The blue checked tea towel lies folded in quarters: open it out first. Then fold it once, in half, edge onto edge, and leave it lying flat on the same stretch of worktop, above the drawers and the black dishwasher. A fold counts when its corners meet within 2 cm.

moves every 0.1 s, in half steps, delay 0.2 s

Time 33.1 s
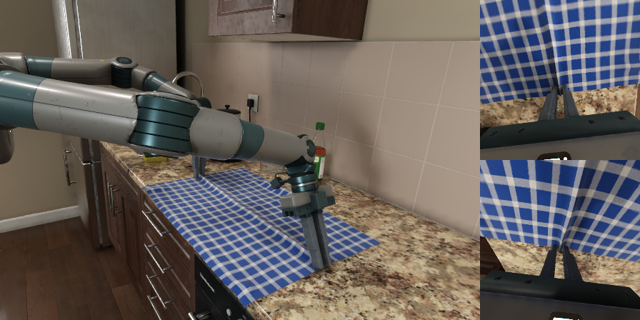C519 R554616401525590464581500558016e471532376 L465618532500600500418500443014e388524559

R496504499499498502495 L499504502500496500495
R496504499497496501500
R498502499 L499502502
R496494499 L499494502501498498500
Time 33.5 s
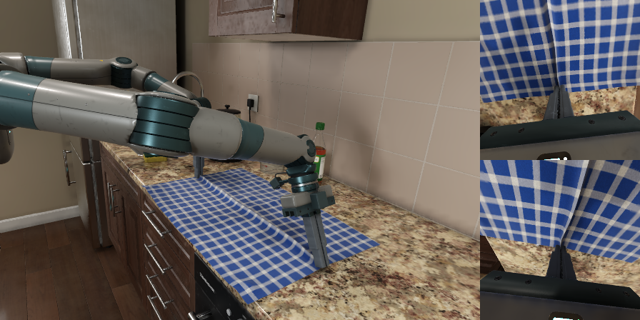C519 R554617401525590464581501559002e471532376 L465618532500600500419500441002e388524558

R496484499499498502500 L499482502
R496480499 L499480502
hold
L499490504
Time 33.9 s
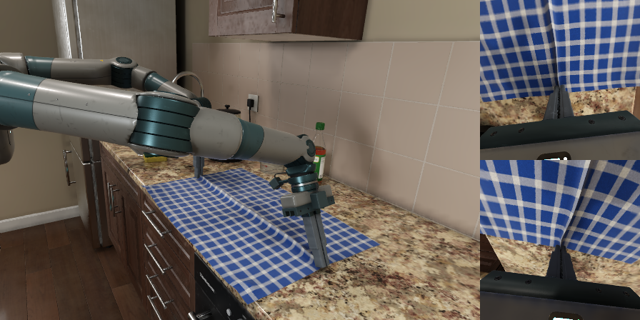C519 R554616400525590464580502560002e471531375 L465617531500600500420500440002e388523559

hold
hold
hold
hold
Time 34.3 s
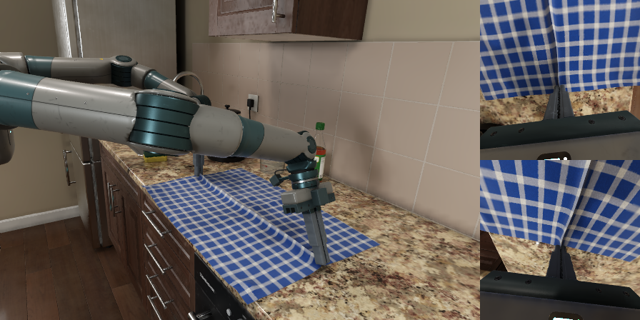C519 R554614400525590464579502561002e471531375 L465616531500600500420500440002e388523559

R502472505503500497500 L506470507504500495500
R510446508507500494500 L510442512505500491500
R517416513510500489500 L517410517509502488500
R519402513511500487500 L520394520510502484500
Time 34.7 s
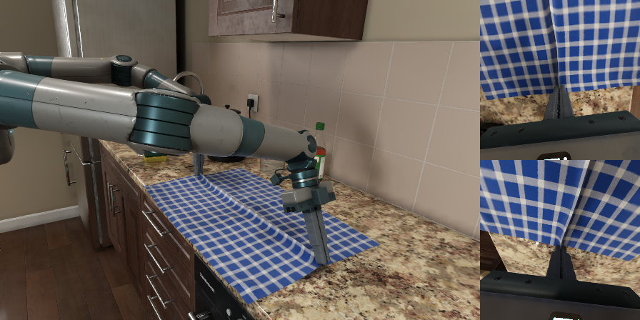C519 R555611401526590465579500561002e470529374 L466613532501600500420501440002e387521560

R524392517512500485500 L529382526513502481500
R530390522512500485500e499456497 L539376533514502480500
R539386527511500487500e502450513 L547368541513502481500
R545378534511500487500e504450529 L543374533509502486500
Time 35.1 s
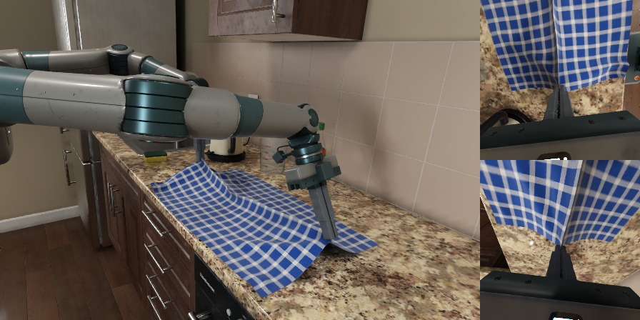C519 R559595403533590471579490560002e469523371 L469595535509599506419511442002e385509561

R550368538511500487500e508454548 L548368537509502486500
R555364541511498487500 L552366538509502486500
R556374540511498487500 L553376541511502487500
R554392539509498486500 L549394539510502489500
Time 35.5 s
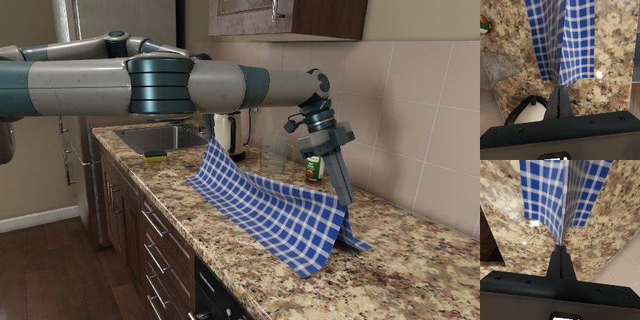C519 R568574409539589477578481560002e470514376 L478574541517598511420520444002e385499558

R542420530509498488500 L540422532509502488500
R530444524506498489500 L528446523508500490500
R518464515505498491500 L518464515506500489500
R511476510505498491500 L511476510505500491500
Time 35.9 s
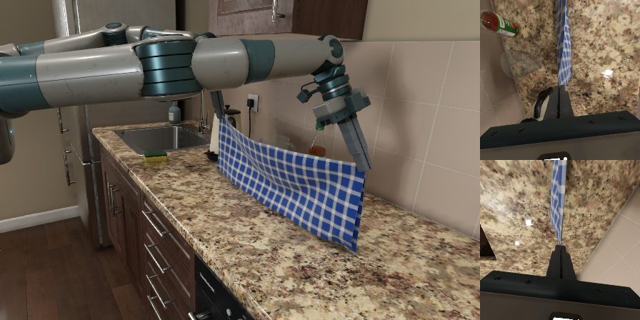C519 R576559415545588483576473559002e471509384 L486559547523596516421528446002e386494553

R504488506507498492500 L504490506505500491500
R499502504507498492500 L501504504505500491500e499498502
R497520501507498492500 L497522501505500491500
R496538501507498492500 L496536501505500491500
